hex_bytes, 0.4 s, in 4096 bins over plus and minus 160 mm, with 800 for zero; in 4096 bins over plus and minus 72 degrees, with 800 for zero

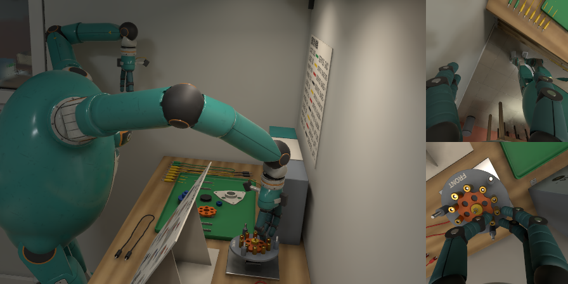R 185 604 1089, 1 99 10, 55 -9 83, 12, tips 0 -17 145, 12 15 146, -12 10 145. L -311 393 1759, 0 100 0, 34 0 -94, 126, tips 0 75 145, 12 -74 147, -12 -74 147. Base. Camera 691, 2 31 95, 100 -7 0

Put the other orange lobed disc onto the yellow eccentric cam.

80880C76F800800800E3780080080080080080080082780E800800800800800800000800800800800800800800800800800800800
